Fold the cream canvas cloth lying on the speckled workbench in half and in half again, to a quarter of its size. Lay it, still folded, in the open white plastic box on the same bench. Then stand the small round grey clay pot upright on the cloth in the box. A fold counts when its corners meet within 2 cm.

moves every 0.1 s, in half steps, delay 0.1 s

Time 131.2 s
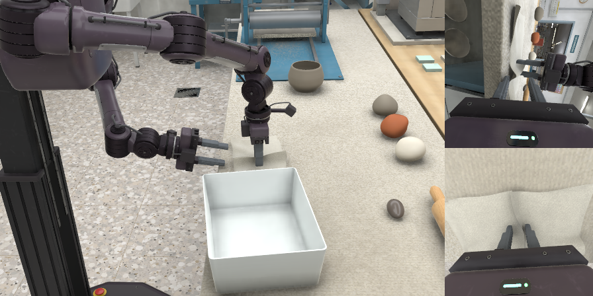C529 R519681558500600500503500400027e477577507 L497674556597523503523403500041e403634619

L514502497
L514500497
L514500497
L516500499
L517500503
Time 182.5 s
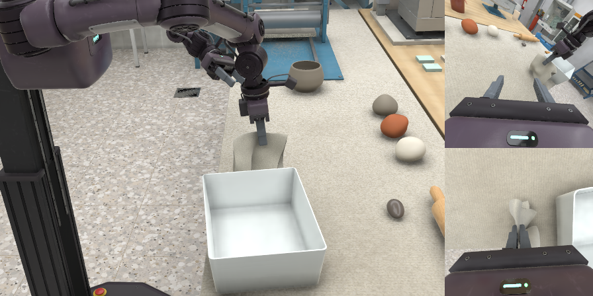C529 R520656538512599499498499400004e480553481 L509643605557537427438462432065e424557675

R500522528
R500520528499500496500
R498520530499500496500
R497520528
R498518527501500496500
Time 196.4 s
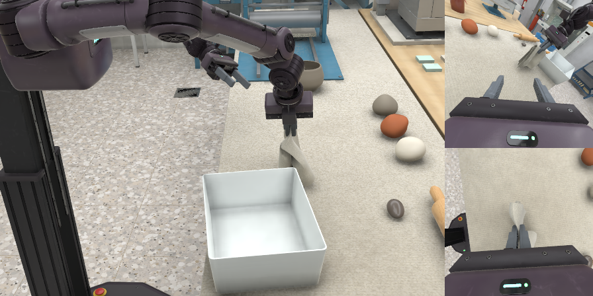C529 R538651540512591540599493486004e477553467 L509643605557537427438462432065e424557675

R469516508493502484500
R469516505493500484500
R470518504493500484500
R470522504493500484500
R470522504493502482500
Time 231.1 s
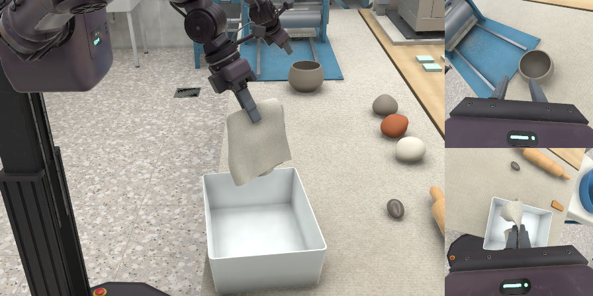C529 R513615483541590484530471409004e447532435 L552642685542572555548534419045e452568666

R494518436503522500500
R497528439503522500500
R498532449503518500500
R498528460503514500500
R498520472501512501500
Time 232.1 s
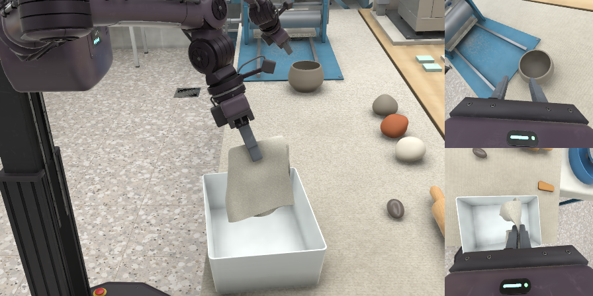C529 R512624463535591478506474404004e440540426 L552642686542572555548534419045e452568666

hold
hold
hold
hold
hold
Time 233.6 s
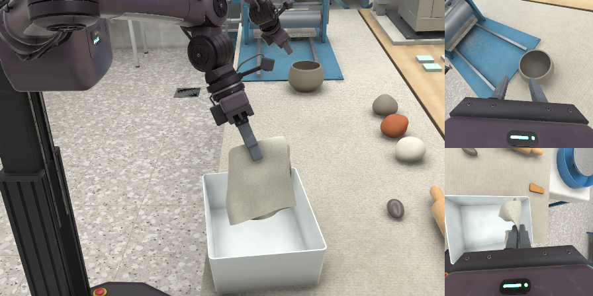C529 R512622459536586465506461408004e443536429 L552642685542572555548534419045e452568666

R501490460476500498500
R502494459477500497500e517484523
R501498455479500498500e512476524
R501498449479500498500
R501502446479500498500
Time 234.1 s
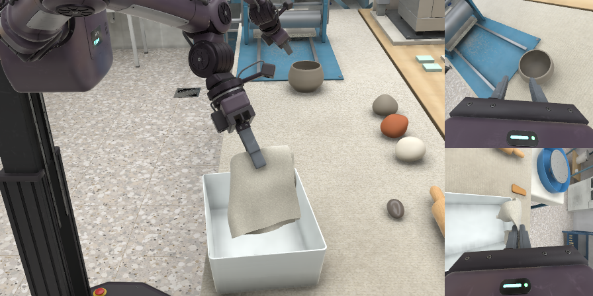C529 R513621448537577448505442419004e446532434 L552642685542572555548534419045e452568666

R499508442482500498500
R501510443484500498500
R501508449487502498500
R498506463492500500500
R499504476494500500500
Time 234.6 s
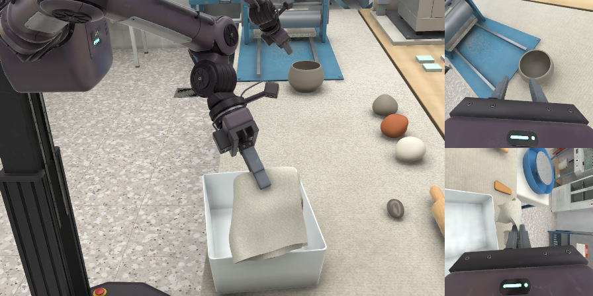C529 R514623433537568437504431428004e446534433 L552642685542572555548534419045e452568666

R499500487
R496500496499500499500
hold
hold
R499498499
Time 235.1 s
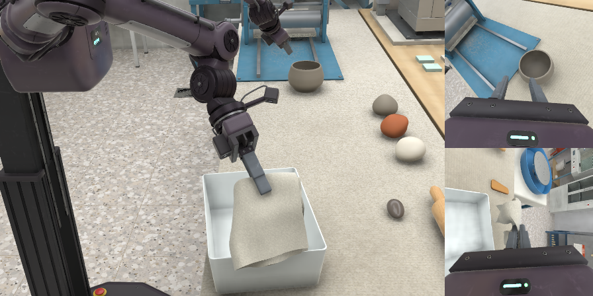C529 R514623431538566436504429429004e446535432 L551642686542572555548534419045e452568666

hold
hold
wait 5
R499506493
R502512487
R505520482
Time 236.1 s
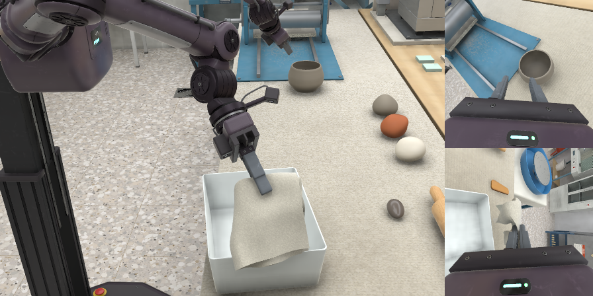C529 R514624431538566436504429429004e446535432 L551642686542572555548534419045e452568666

R506528480
R507534487500500500500e514530497
R509536492e516538496
R509538494500502500500
R510540499e523532506
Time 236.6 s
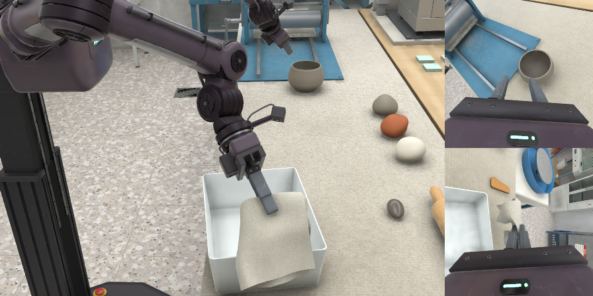C529 R516632427537567435504429429004e448541431 L552642685542572555548534419045e452568666

R508538503e520540503
R506538503499500501500e516542502
R503538509
R500536517e525530515
R497532525501502501500
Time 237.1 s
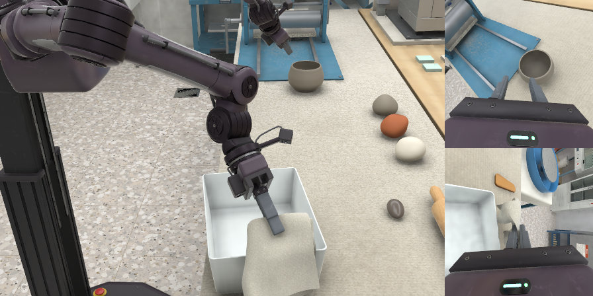C529 R519643428536567435504429430004e453551432 L551642685542572555548534419045e452568666

R494530531
R494524534500502500500
R491522534499502501500
R487522532501502501500
R484522532e526506530
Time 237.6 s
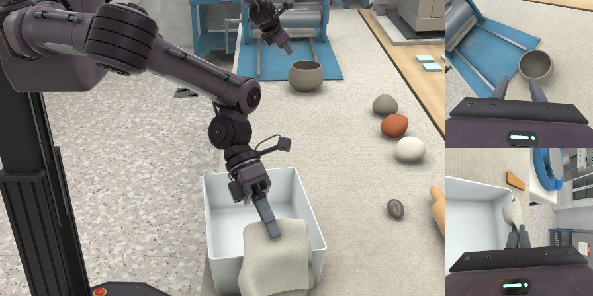C529 R518651436534567434504429430004e460556438 L552642686542572555548534419045e452568666

R481520532504502501500
R480518531
R484510518
R487506510503500500500
R493502504
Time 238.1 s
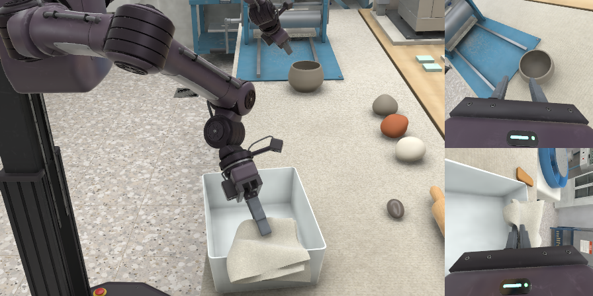C529 R514656444533568434504430429004e465558443 L552642686542572555548534419045e451569666

hold
hold
hold
hold
hold
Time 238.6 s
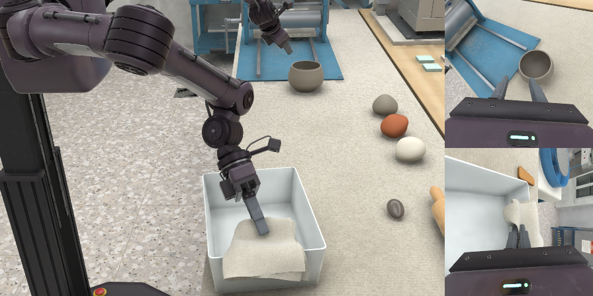C529 R514656445533569435504430428004e465558443 L552642686542572555548534419045e452569666

hold
hold
hold
hold
hold
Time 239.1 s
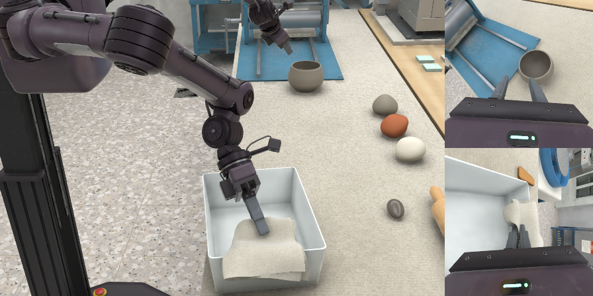C529 R514656445533569435504430428004e465558443 L552642685542572555548534419045e452569666

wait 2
R497506503
R497512508
R498518516503500500500
R497522520506502500500
R497524523507500502500
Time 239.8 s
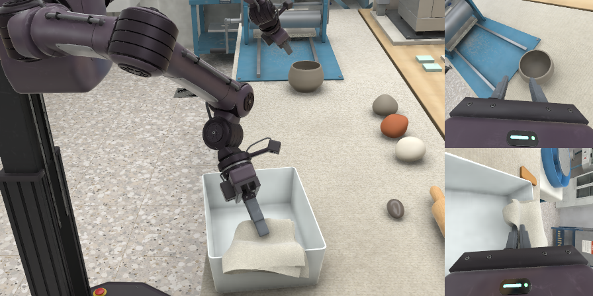C529 R514658447533569436504431428004e466560445 L551642686542572555548534419045e452569666

R500524523508500500500
R501524524508500500500
R500522525511500500500
R498522527514500500500
R498524527514500500500
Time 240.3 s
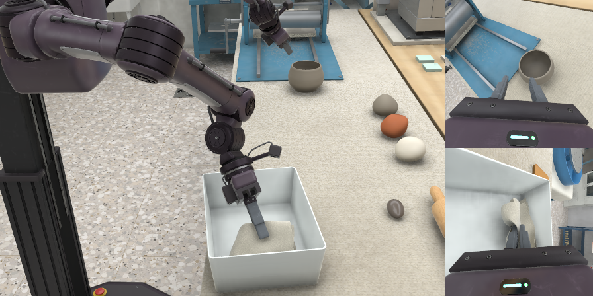C529 R514665454532574441504437423004e468563447 L552642686542572555548534419045e451569666

R495526530517500500500
R494524534521500502500
R495520532521500502500
R498518533520502500500
R495514535520502500500
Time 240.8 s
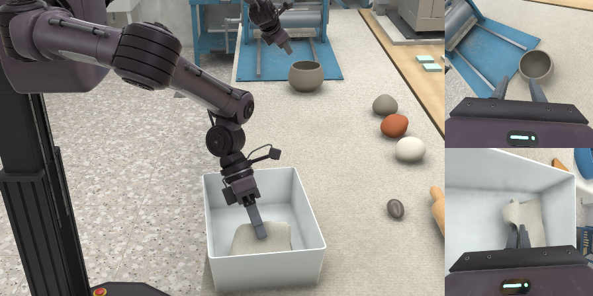C529 R514672463531583453504450414004e466566445 L552642686542572555548534419045e451569666

R494510534520500500500
R494510537520500500500e494500494
R495512538520500500500
R497514534518500502500
R495512527516500502500
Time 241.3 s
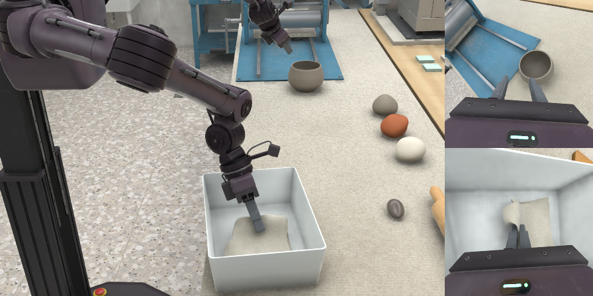C529 R514674473531590468503465406004e465566443 L551641686542572555548534419045e452567665

R495510521514500500500
R494510514511500500500
R496510507
hold
hold
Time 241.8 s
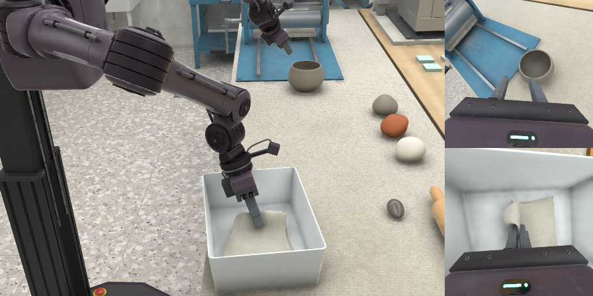C529 R514675478530592475503473404005e464566442 L551642686542572555548534419045e452567665

hold
R494508500503500500514
R494508500503500500510
hold
hold
R497506497
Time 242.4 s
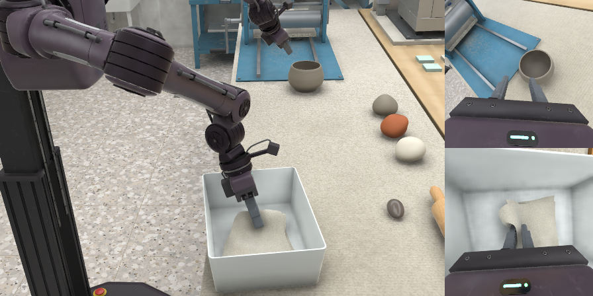C529 R513676478530592476503473404015e464567442 L551642686542572555548534419045e452567665

hold
R497498497500500500515 L496496499
R497496500
R499496501500500500527
R499496501
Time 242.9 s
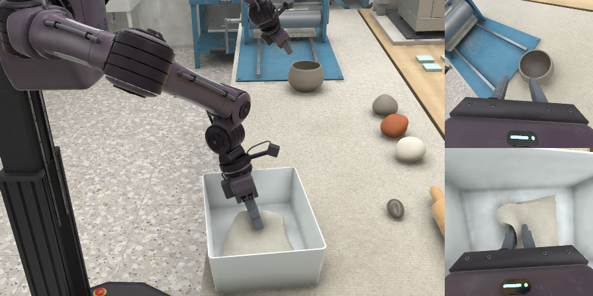C529 R513676478530592476503474404017e464567442 L551642686542572555548534419045e452567666

R497496500
R497494500
R497494500
hold
hold
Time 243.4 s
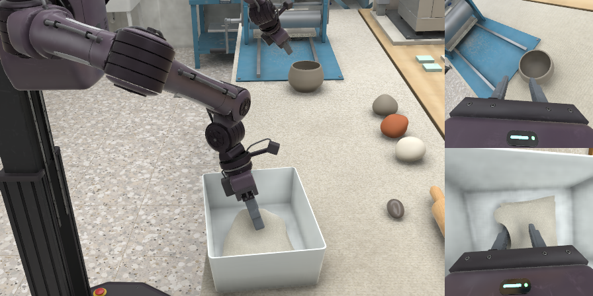C529 R513675479530592476503474404042e464566442 L552642686542572555548534419045e452567666

hold
R499500499500500500486
R497500500500500500472
hold
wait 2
R499500499501500499493
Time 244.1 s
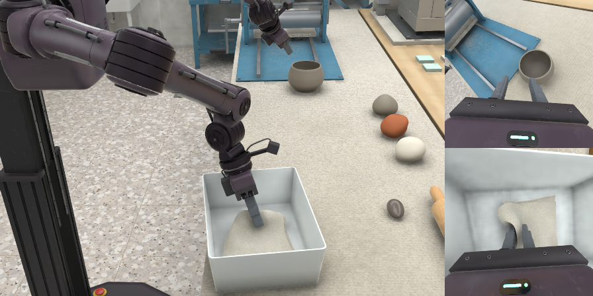C529 R513675479530592476503474404014e464567442 L552642686542572555548534419045e452567666

R499500499501500499493
R497500497
hold
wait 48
R499500496
hold
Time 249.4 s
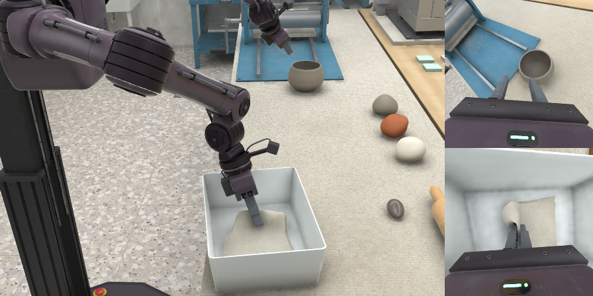C529 R513675479530592476503474404006e464567442 L551642686542572555548534419045e452567666

R499500499
R497500500500500500490
hold
hold
hold
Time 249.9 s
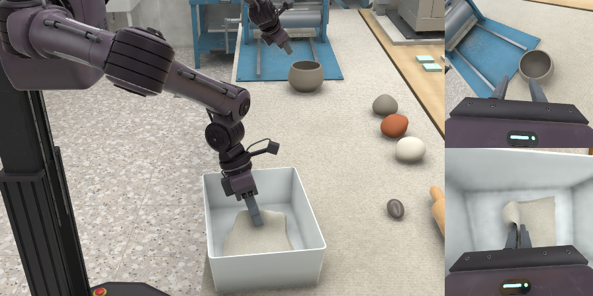C529 R513675479530592476503474404006e464567442 L552642686542572555548534419045e452567666

hold
hold
hold
R499490496503500500500
R497476494506500500500
R499460493508500500500
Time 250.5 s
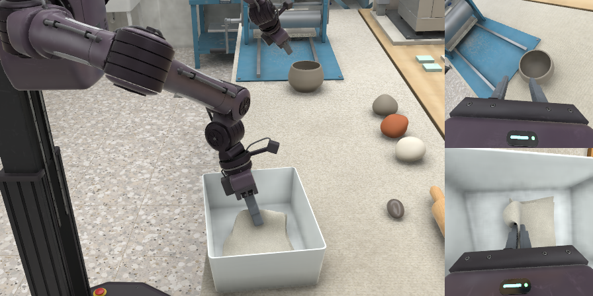C529 R514674479530592476503473404004e464566441 L552642686542572555548534419045e452567665

R500446492509500497500
R500438494510500499500
R499436499513500499500
R500434503513500499500
R500434503513500499500
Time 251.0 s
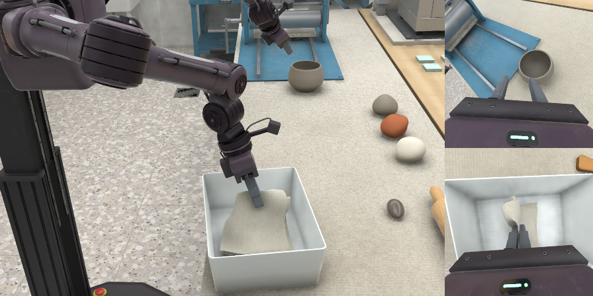C529 R514660478531594485503483402004e456559433 L551642686542572555548534419045e452567666

R500432503514500500500e472472480
R500432503514500500500
R499434501516500499500
R494436503518500499500
R494434511518500499500
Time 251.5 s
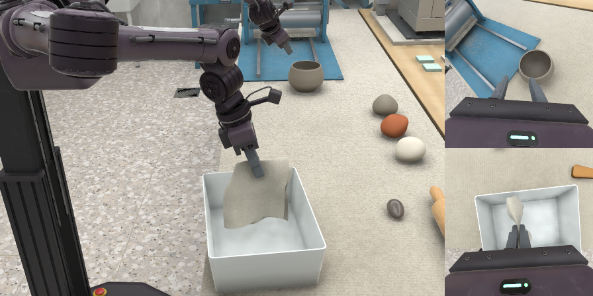C529 R514641479532595497503496400004e446553426 L552642686542572555548534419045e452567665

R497430520520500500500
R497428534521502502500
R496432545521502502500
R498444547521502502500e501484504
R499458548521502502500
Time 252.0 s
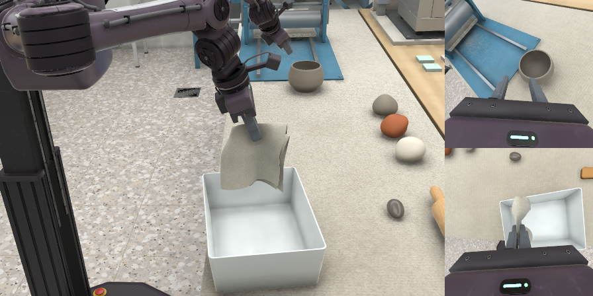C529 R514623486532593514502514401004e440550423 L551642686542572555548534419045e452567665

R501476550517502500500
R502488551516500499500
R501494555516500499500
R500496561516502499500
R502496568514502500500
